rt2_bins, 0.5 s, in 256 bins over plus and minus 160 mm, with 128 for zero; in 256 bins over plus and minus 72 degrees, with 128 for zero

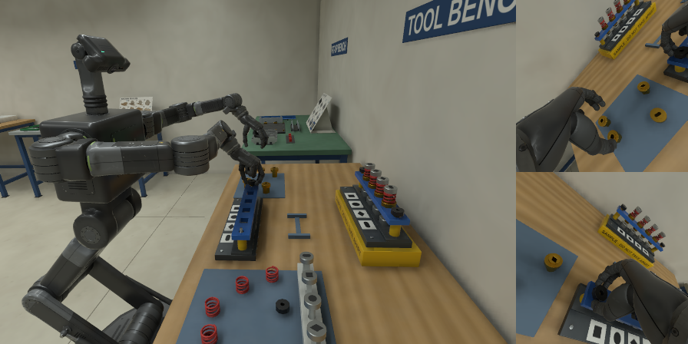R 467 158 945, 1 -1 -100, 99 -10 1, 26, tips 16 26 124, 25 67 125, 7 68 125, -10 43 56, -22 42 51. L 458 417 1021, 0 0 -100, -96 29 -1, 66, tips 15 -6 124, 24 -87 126, 6 -88 126, -10 -40 66, -21 -39 60. Base. Camera 591 -853 1359, -9 93 -35, 100 8 -4

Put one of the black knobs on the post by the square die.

0 128 128 128 128 128 128 144 127 122 128 127 134 128 128 134 128 128 126 131 128 127 130 128 128 128 128 128 128 79 128 128 128 128 128 128 128 128 128 128 128 128 128 128 128 128 128 128
